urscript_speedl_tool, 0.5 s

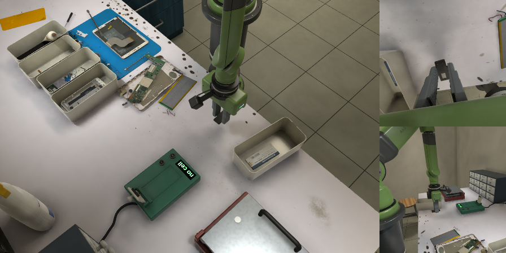R 72 741 480, 0 100 0, -70 0 71, 22. Camera 1533, -2 85 52, 100 2 0

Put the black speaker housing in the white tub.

speedl(in_tool([-0.032, -0.078, -0.065, 0.01, -0.05, 0.07]), a=5)
rq_move(215)
